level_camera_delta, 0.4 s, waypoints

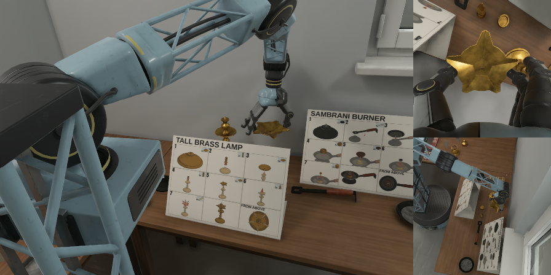R 221 606 1096, -4 100 -6, -100 -4 -3, 103, tips 0 -63 176, 30 95 176, 0 64 178, -30 106 172. Camera 805, -4 50 86, 100 7 0

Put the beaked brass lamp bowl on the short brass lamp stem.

R492422500499500500486t500516500i500500500m500474499r500502499
